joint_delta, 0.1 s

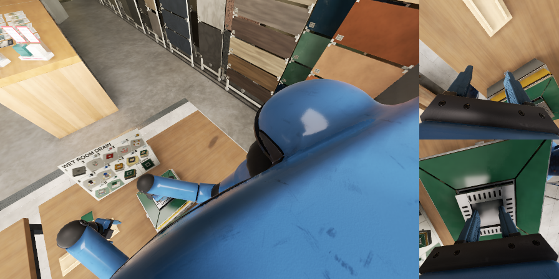R joints -41 6 93 0 -100 -49, 379 43 130, 0 0 -100, -100 0 0, 39. L joints 15 -8 117 0 -108 -155, 369 293 171, 0 0 -100, 65 -76 0, 66. Torso joints 845. Base. Camera 83 -46 942, 41 -36 -84, -66 -75 0

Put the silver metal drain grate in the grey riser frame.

R499496503500501501503 L500500501500500500501 B500500500
